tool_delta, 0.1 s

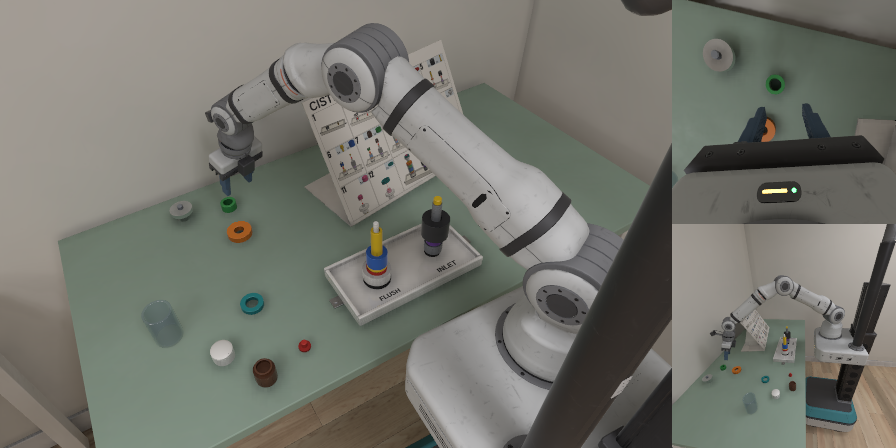R -278 732 889, -20 96 21, 70 -1 71, 52. Base. Camera 1627, -5 70 71, 100 7 0

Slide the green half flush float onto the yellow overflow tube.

R524486541502505496500 B500500500
